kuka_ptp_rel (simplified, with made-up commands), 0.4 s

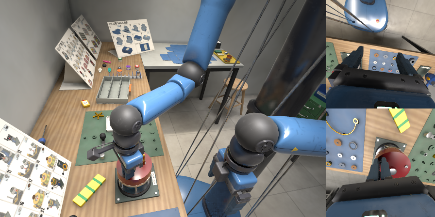R joints -42 12 84 0 -96 -161, 403 73 133, 0 0 -100, 39 -92 0, 9. L joints -10 -47 141 0 -94 10, 159 202 192, 0 0 -100, 0 100 0, 94. Torso joints 845. Base. Camera 407 399 645, -22 -76 -61, -97 21 9

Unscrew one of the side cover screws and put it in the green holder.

R: PTP_REL {A1 0.29, A2 0.05, A3 0.50, A4 0.37, A5 -0.56, A6 -7.52}
R: GRIP(0.2)
L: PTP_REL {A1 -0.06, A2 0.05, A3 -0.01, A4 0.00, A5 -0.05, A6 0.06}
